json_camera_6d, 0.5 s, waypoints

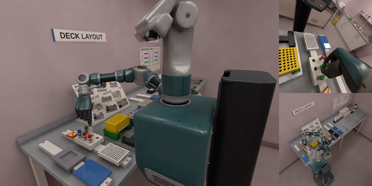R -257 147 749, 4 95 30, 20 29 -94, 4, tips 15 33 124, 16 60 125, 7 44 65, -9 41 57, -21 41 52. Base. Camera 489, -4 -95 -30
{"arm": {"position": [-0.257, 0.147, 0.749], "rotation": [0.979, -0.098, 0.179, 0.200, 0.288, -0.936], "gripper": 0.004, "thumb": [0.015, 0.033, 0.124], "index": [0.016, 0.060, 0.125], "middle": [0.007, 0.044, 0.065], "ring": [-0.009, 0.041, 0.057], "little": [-0.021, 0.041, 0.052]}, "base": [0.000, 0.000, 0.000]}

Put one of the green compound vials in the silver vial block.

{"arm": {"position": [-0.244, 0.112, 0.755], "rotation": [0.979, -0.099, 0.179, 0.201, 0.288, -0.936], "gripper": 0.000, "thumb": [0.017, 0.047, 0.120], "index": [0.017, 0.047, 0.121], "middle": [0.007, 0.045, 0.062], "ring": [-0.010, 0.042, 0.056], "little": [-0.021, 0.042, 0.051]}, "base": [0.000, 0.000, 0.000]}
